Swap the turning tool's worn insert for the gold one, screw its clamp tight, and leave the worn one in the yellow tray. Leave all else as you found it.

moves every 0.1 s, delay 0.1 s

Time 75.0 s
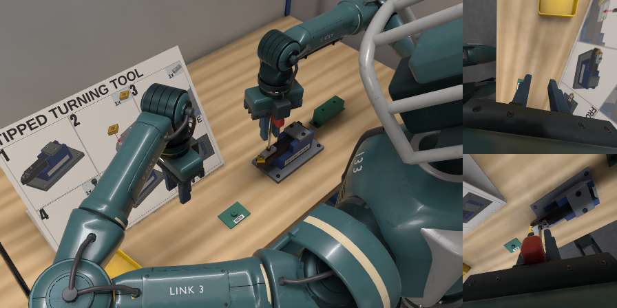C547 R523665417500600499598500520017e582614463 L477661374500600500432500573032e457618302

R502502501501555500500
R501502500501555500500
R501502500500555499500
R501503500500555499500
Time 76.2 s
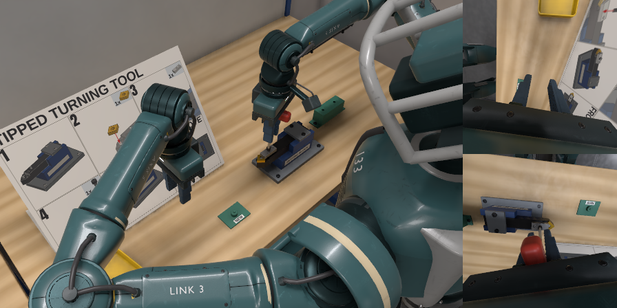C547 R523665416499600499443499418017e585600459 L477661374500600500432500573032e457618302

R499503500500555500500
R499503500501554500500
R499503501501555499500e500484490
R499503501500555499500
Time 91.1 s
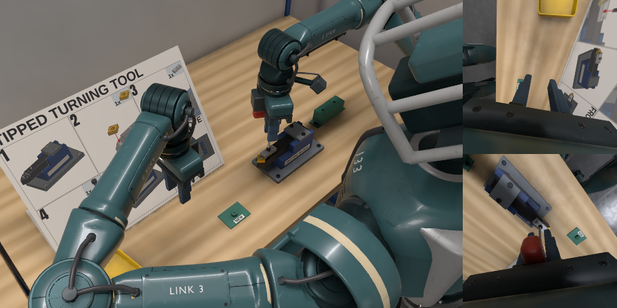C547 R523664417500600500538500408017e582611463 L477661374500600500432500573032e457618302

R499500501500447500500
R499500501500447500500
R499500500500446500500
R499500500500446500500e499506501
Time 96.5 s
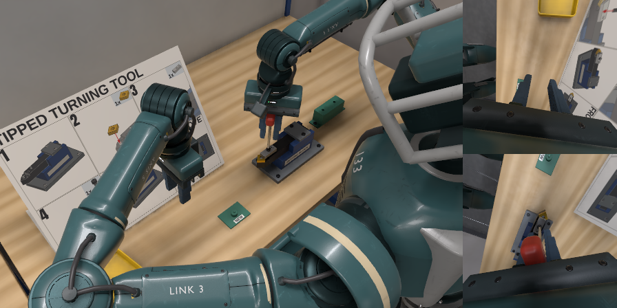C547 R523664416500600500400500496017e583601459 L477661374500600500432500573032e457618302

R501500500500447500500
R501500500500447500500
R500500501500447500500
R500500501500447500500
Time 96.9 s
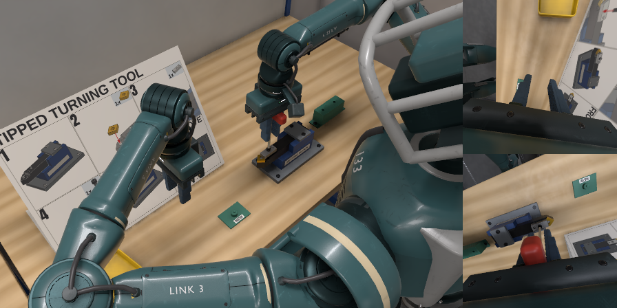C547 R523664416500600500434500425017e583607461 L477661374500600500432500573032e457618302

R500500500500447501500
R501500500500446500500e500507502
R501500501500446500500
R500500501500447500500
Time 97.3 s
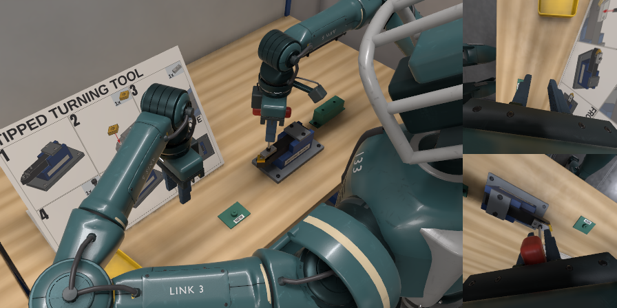C547 R523664416500600500509500400017e582611462 L477661374500600500432500573032e457618302

R500500501500447500500
R500500500500446500500
R499501500500446500500
R499501500500447500500
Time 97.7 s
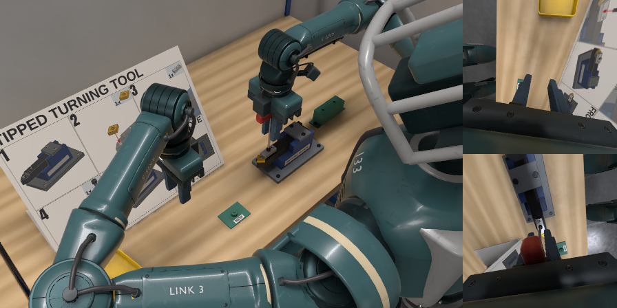C547 R523664417500600500572500430017e582615463 L477661374500600500432500573032e457618302

R499500500500447500500e499505501
R499499500500446500500
R500500500500446500500
R500500500500447500500
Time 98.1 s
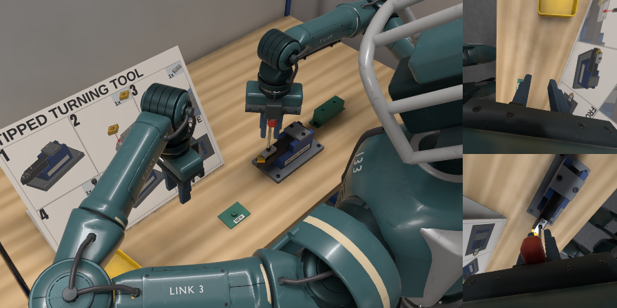C547 R523665417500600500599500515017e581619464 L477661374500600500432500573032e457618302

R499500500500447500500
R499500499500446500500
R499500499500447500500
R500500500500447500500
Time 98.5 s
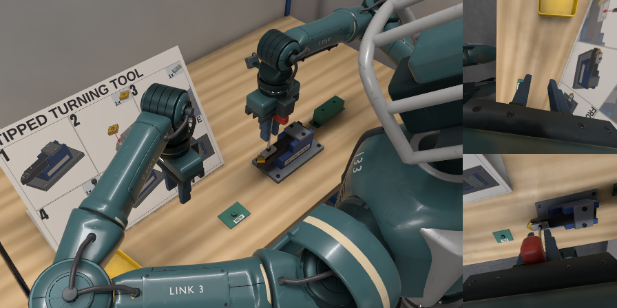C547 R522665416500600500558500582017e580623464 L477661374500600500432500573032e457618302

R499500500500447500500e499503500
R499500500500450500500
R500500500500469500500
R500500500500489500500
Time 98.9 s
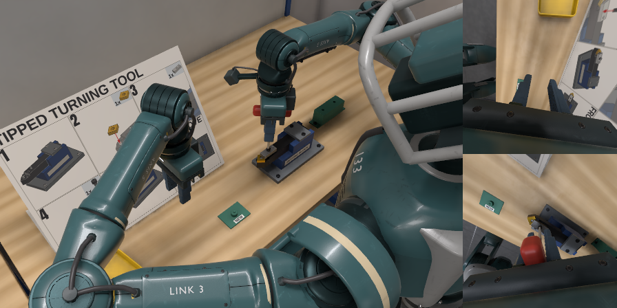C547 R522665416500600500497500600017e579624464 L477661374500600500432500573032e457618302

hold
hold
R501501500
R501503500
R500504500
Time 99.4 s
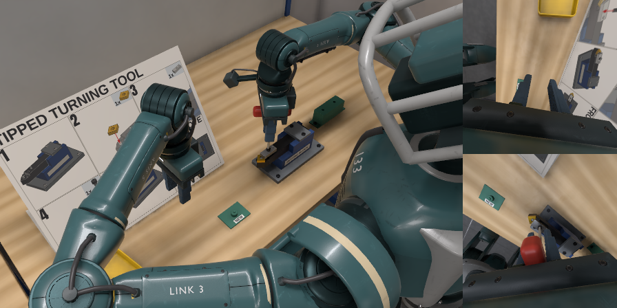C547 R522665416500600500493500600017e579625464 L477661374500600500432500573032e457618302

R500504500
hold
R500502500
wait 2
R500502500500522500500
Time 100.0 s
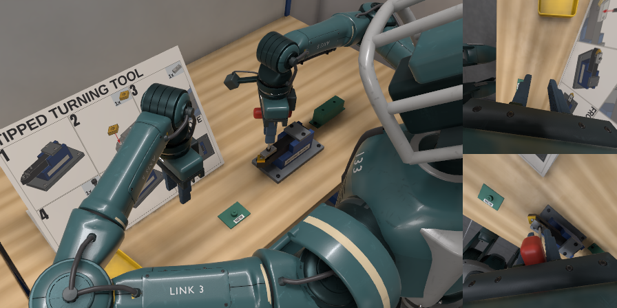C547 R522666416500600500493500600017e579625464 L477661374500600500432500573032e457618302

R500502500500545500500
R500502501500553500500
R500502501500554500500
R500502501500554500500
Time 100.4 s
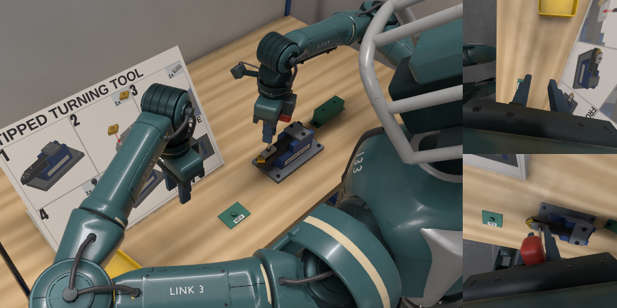C547 R523666416500600500553500585017e580623464 L477661374500600500432500573032e457618302

R500502501500554500500e502493500
R500502501500554500500
R500502500500554500500
R500502500501554500500
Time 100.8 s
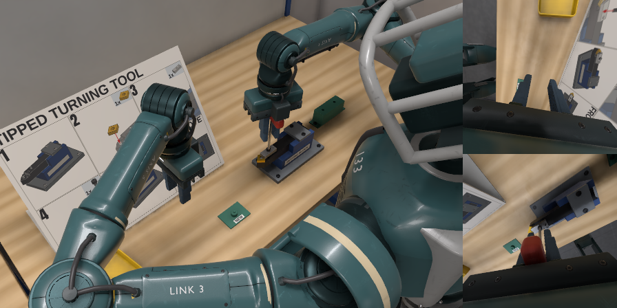C547 R523666417501600499598500520017e580620464 L477661374500600500432500573032e457618302

R500502500501554501500
R500502500500554501500e504491500
R500502500500554500500
R500502499500554500500
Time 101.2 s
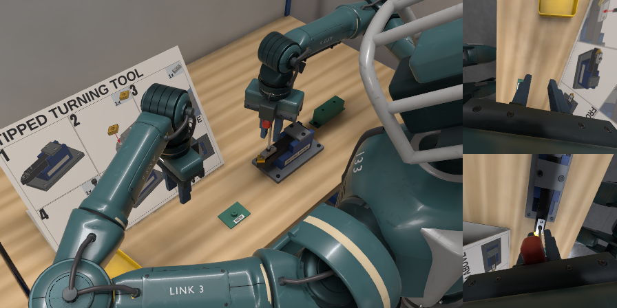C547 R523666416500600500588500452017e581618464 L477661374500600500432500573032e457618302

R500502499501554500500
R500502499500554500500
R500502499500554500500
R500502499500554500500e502489498
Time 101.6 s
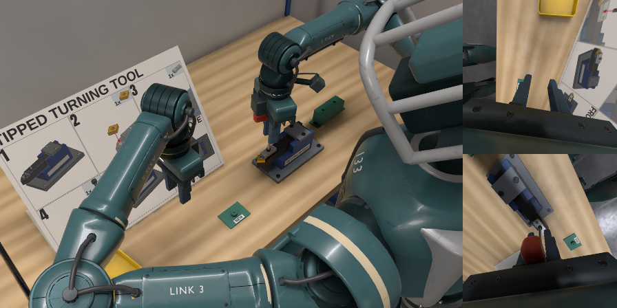C547 R523666416500600500525500403017e582614463 L477661374500600500432500573032e457618302

R500502499500554500500
R500502499500554500500
R499502499500554500500
R499502500500554500500
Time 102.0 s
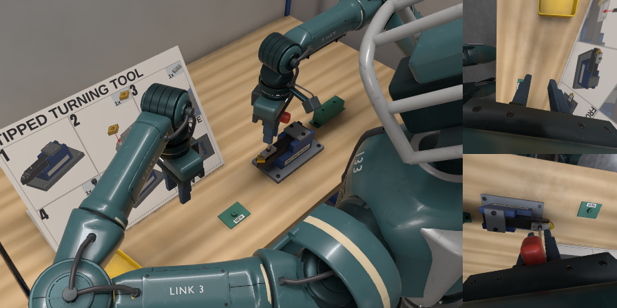C547 R523666416500600500447500415017e583610462 L477661374500600500432500573032e457618302

R499502500500554500500
R499502500500554500500e501487495
R499502500500555500500
R499502500500555500500
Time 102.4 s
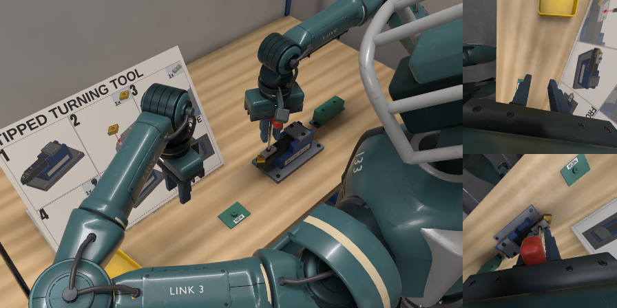C547 R523666416500600500402500479017e583605461 L477661374500600500432500573032e457618302

R499502501499552500500
R499502501499534500500
hold
R500502501500505500500
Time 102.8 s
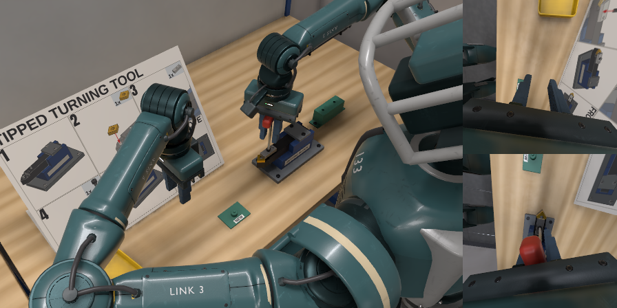C547 R522666416500600500410500544017e583601459 L477661374500600500432500573032e457618302

hold
hold
R500502501499496500500
R500501501500490500500
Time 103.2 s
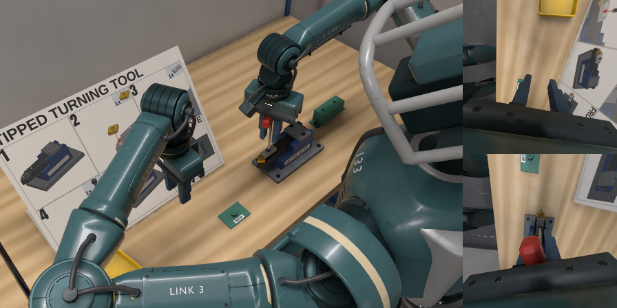C547 R522666416500600500410500544017e583601459 L477661374500600500432500573032e457618302

R500499501500490500500
R501495502500493500500
R507488508500492500500
R515485517501489500500
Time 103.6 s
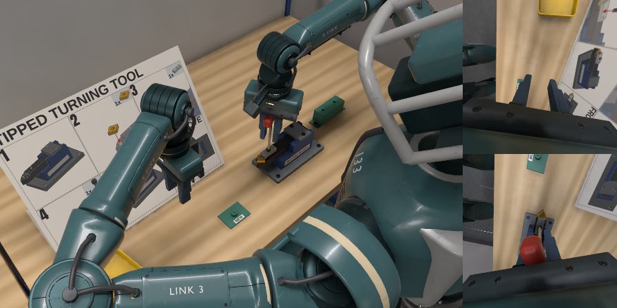C547 R523664417500600500405500532017e585602460 L477661374500600500432500573032e457618302

R525491529500483500500
R532499539500479500500
R537502543500477499500
R540501542500477499500
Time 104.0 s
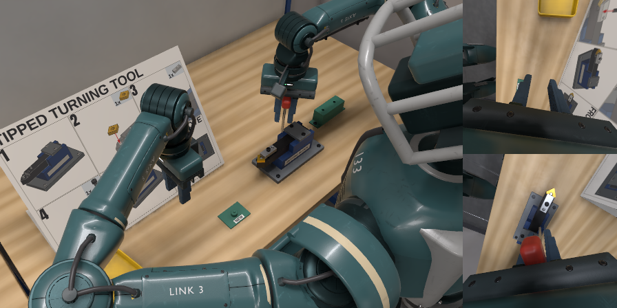C547 R532661428499600500400499509017e598604466 L477661374500600500432500573032e457618302

R540499541501477500500e553511507
R540499541501476500500
R539499542500476499500
R537500543500477499500
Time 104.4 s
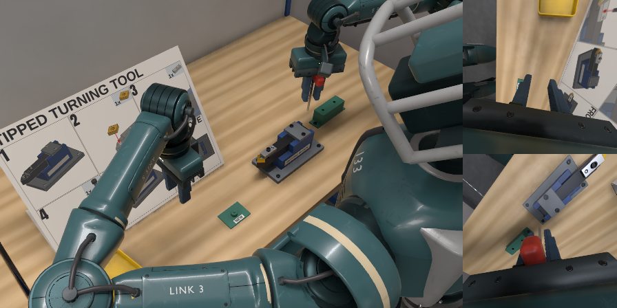C547 R552661449499600500405499469017e627613470 L477661374500600500432500573032e457618302

R534507540501477500500
R531515534501477500500
R525521527500481499500
R519525520500486499500
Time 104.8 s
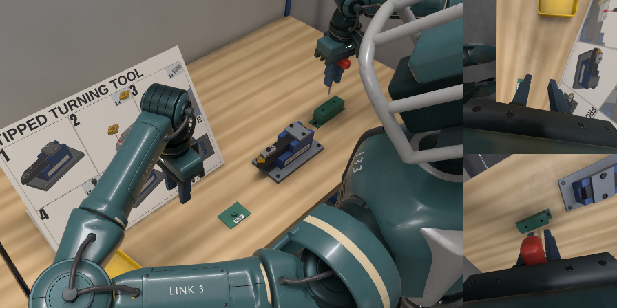C547 R566666466500600500421499439017e642621468 L477661374500600500432500573032e457618302

R511523512
R505517506501498500500
R502508503
R501502501
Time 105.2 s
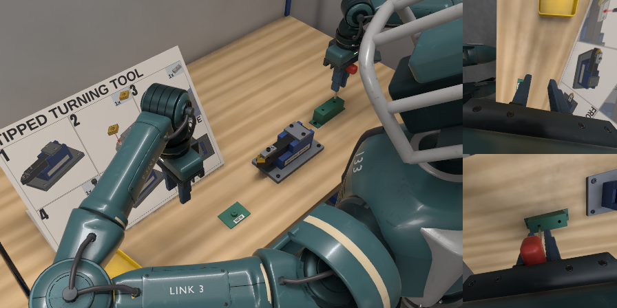C547 R571674470500600500426500432017e645624467 L477661374500600500432500573032e457618302

hold
hold
R499503499
R499507498
R499509499
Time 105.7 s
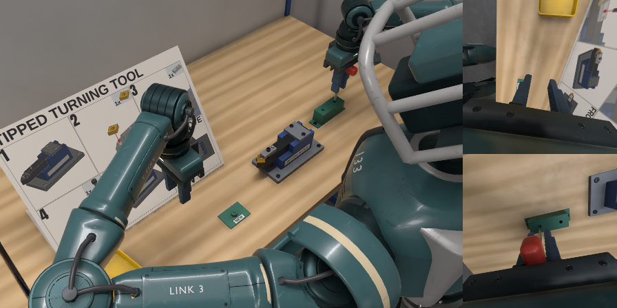C547 R571675470500600500426500432017e646624467 L477661374500600500432500573032e457618302

R499507500
R499507500
hold
hold
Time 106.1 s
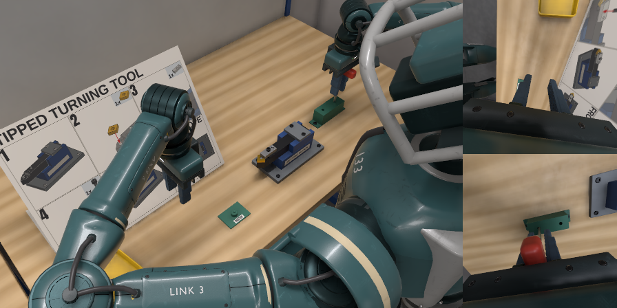C547 R570676470500600501426501432017e645625467 L477661373500600500432500573032e457618302

R500501501
R501496501e501496499
R501495500
hold
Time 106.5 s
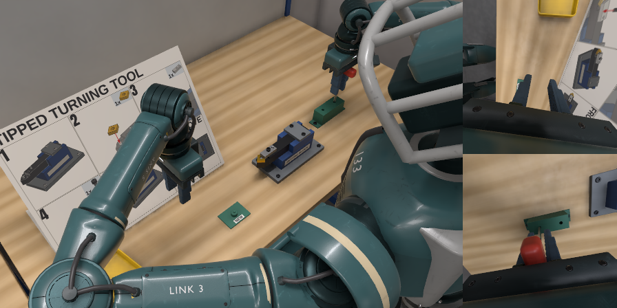C547 R571675470500600500426500432017e645624467 L477661374500600500432500573032e457618302

hold
hold
R499501501
R498503502
R499506501
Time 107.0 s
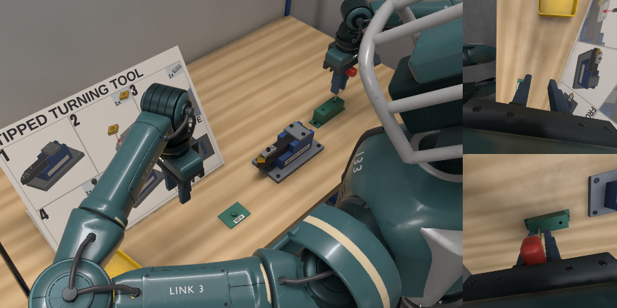C547 R570675470500600500426500432017e645624467 L477661374500600500432500573032e457618302

R500508500
R500506500
R500506500499500500500
hold
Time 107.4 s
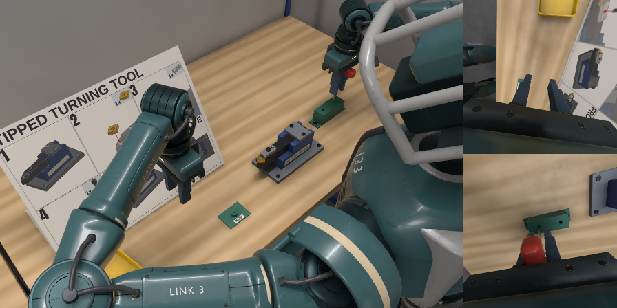C547 R570676471500600501426500432017e645624467 L477661373500600500432500573032e457618302

hold
R500501500
R501496500
R501495500
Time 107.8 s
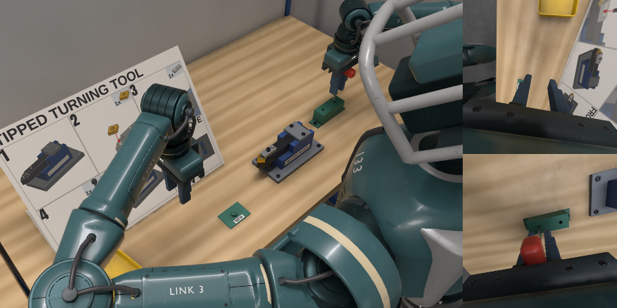C547 R570676471500600500427500432017e645624467 L477661374500600500432500573032e457618302

hold
hold
hold
R500501500
R500503500
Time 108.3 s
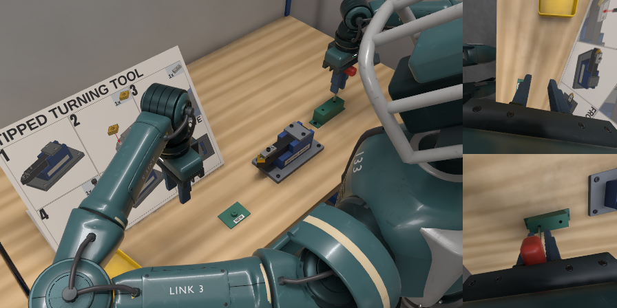C547 R570675471500600500426500432017e645624467 L477661374500600500432500573032e457618302

R500506500
R500508499
hold
hold
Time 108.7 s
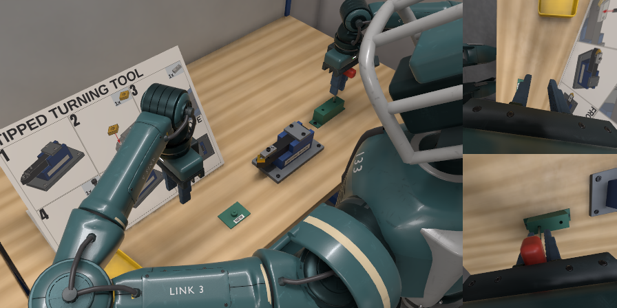C547 R570676471500600501426500432017e645624467 L477661373500600500432500573032e457618302

hold
R500500499
R500496499
R500495500
hold
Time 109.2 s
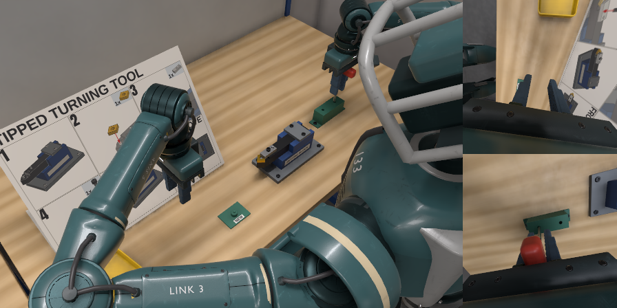C547 R570676470500600500426500432017e645624467 L477661374500600500432500573032e457618302

R500499500
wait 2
R500501500
R500504500
R501507500
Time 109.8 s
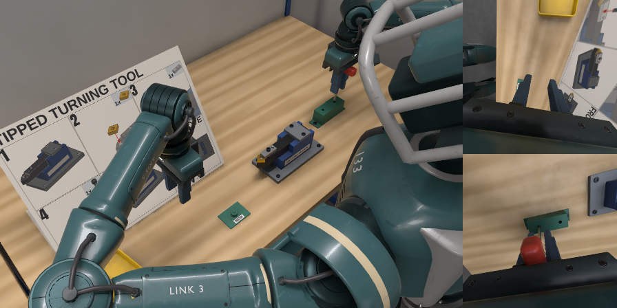C547 R570676470500600500426500432017e645624467 L477661374500600500432500573032e457618302

R501507499
R500504499
R500502500
hold
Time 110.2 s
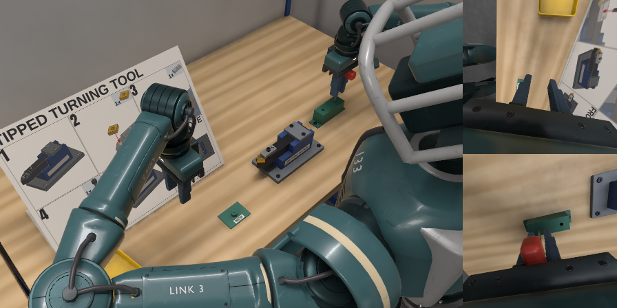C547 R571678470500600500426500432017e646625467 L477661374500600500432500573032e457618302

R500500500
R500501500
R500509500
R500517500
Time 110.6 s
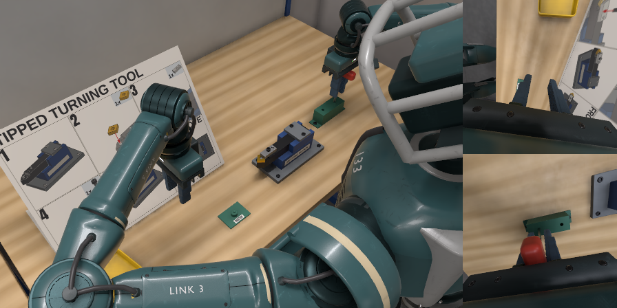C547 R570679470500600500426500432017e646625467 L477661374500600500432500573032e457618302

R501517499
R500512499500500500523
R500506500
hold
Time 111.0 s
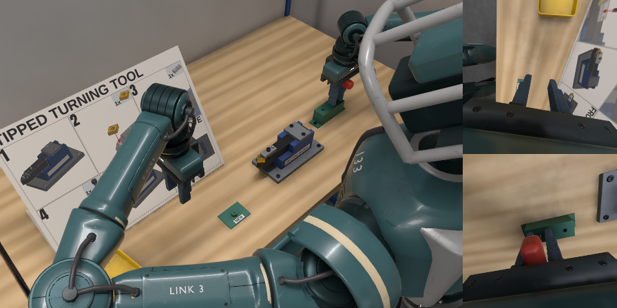C547 R571685470500600500427500432029e645627467 L477661374500600500432500573032e457618302

hold
hold
hold
hold
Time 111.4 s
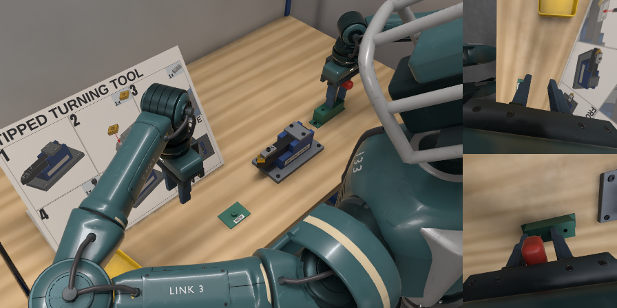C547 R571685470500600500426500432040e646627467 L477661374500600500432500573032e457618302

hold
R500489499
R501477499
R501466499e502487498
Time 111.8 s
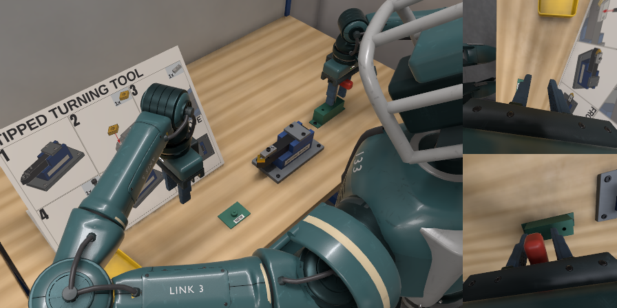C547 R571680470500600500426500432040e646626467 L477661374500600500432500573032e457618302

R500459499
R499457500
R500460502
R500468502
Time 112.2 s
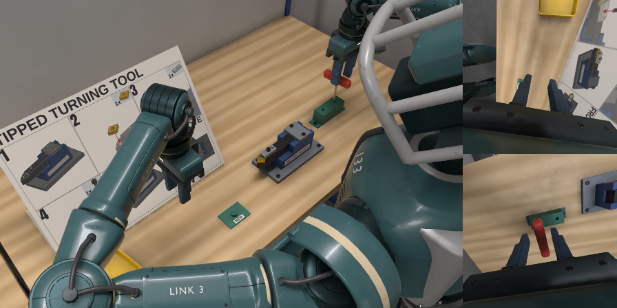C547 R571664470500600500426500432040e645621466 L477661374500600500432500573032e457618302

R499478501
R499489501
R500496500
hold
